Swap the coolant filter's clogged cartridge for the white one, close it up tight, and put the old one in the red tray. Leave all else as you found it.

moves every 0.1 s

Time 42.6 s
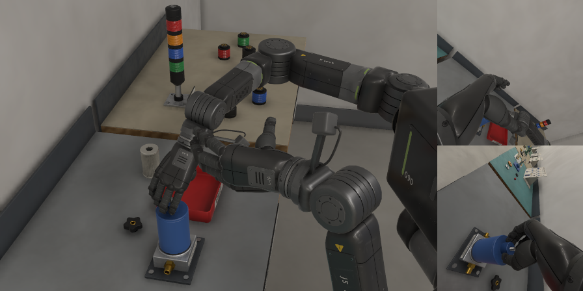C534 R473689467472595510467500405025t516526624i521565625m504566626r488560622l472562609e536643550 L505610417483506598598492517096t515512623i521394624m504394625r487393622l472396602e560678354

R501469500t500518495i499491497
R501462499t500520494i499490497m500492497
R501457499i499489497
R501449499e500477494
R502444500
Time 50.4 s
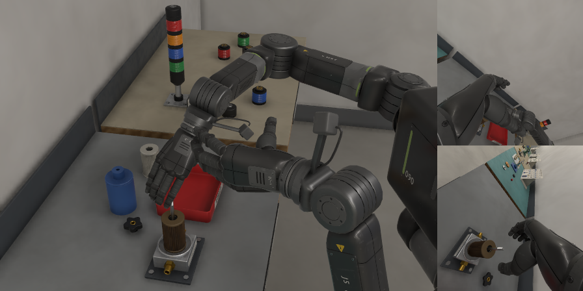C534 R473681467467594512467500405068t515505624i521588625m504588625r488588622l472591608e537640551 L505610417483506598598492517096t515512623i521394624m504394625r487393622l472396602e561678354

R500518501e500505501
R500532501e499510500
R500538500t500504500i500496500m500497500r500498500l500495501
R501539500t500506500i500494500m500495500r500496500l500492501
R502532500i500494500m500495500r500496500
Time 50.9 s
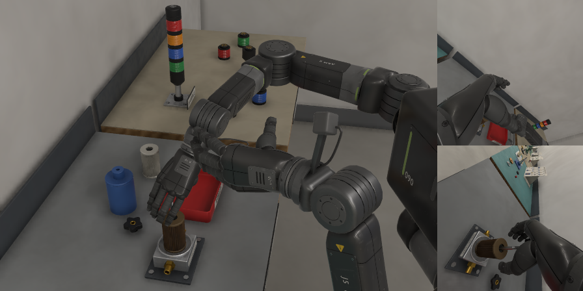C534 R473696468467594512467500406062t515508624i521585625m504586625r488586622l472586609e536645551 L505610417483506598598492517096t515512623i521394624m504394625r487393622l472396602e560678354

R502523500t500505500i500495500m500495500r500495500l500495500
R501516500t500504500i500495500m500495500r500495500l500496500
R501508500t500504500i500495500m500495500r500495500l500496500
Rt500504500i500495500m500495500r500495500l500496500
Rt500499500i500501500m500495500r500495500l500496500
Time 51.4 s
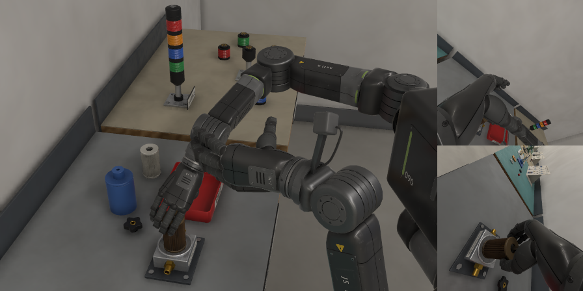C534 R473704468467594512467500405050t515514624i521578625m504579625r488580622l472579609e536649551 L505610417483506598598492517096t515512623i521394624m504394625r487393622l472396602e560678354

Rt501502500i500499500m500499500r500494500
Rt501508499i500496499m500499499
Rt501514499i500493500m500497499
R501499500t501515498i500492499m500496499
Ri500491499m500494499l501499500
Rt501514498i499490499r500498500l501498500
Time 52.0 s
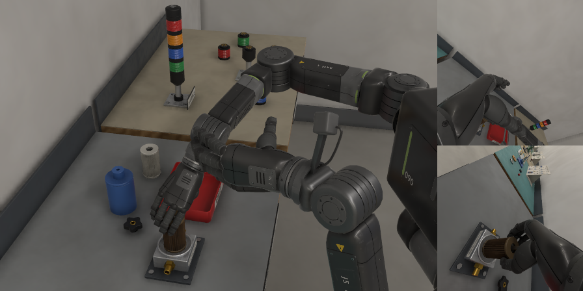C534 R473704468467594512467500406047t515516624i521578625m504578625r488573622l472575609e536649551 L505610417483506598598492517096t515512623i521394624m504394625r487393622l472396602e560678354

R501495499
R501488500
R501476500
R501465500
R501455500e500479499
